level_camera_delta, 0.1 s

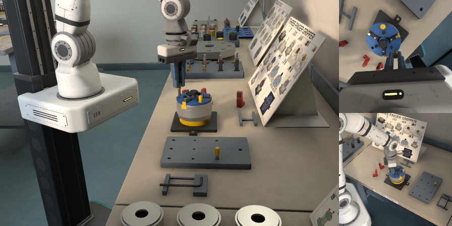R 12 335 1024, 0 100 0, -84 0 -54, 11. Base. Camera 468, -2 39 92, 100 5 0

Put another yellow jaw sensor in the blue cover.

R500505500499500500489 B500500500
